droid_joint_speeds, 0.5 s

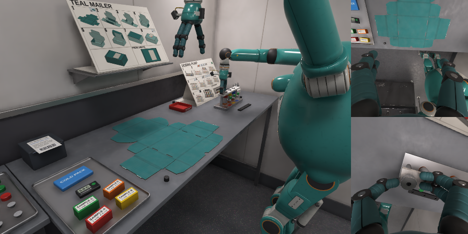R joints 82 47 -64 83 -96 94 -59, 523 -167 104, 1 -2 -100, 35 -94 2, 37, tips 0 -28 129, 12 26 131, -12 26 131. L joints -14 145 28 79 -39 95 -78, 395 378 398, 1 1 -100, 0 -100 -1, 126, tips 0 75 145, 12 -74 147, -12 -74 147. Torso joints 487. Base. Camera -34 1007 461, 57 -72 -38, -78 -62 0

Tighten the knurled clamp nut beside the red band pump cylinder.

[0.03, 0.02, -0.06, 0.01, 0.04, -0.04, -2.03, 0.70, 0.000, 0.000, 0.000, 0.000, 0.000, 0.000, 0.000, 0.000, 0.000, 0.00, 0.00, 0.00, 0.00, 0.00, 0.00, 0.00, 0.00, 0.000, 0.000, 0.000, 0.000, 0.000, 0.000, 0.000, 0.000, 0.000, 0.000, 0.000, 0.000, 0.000]
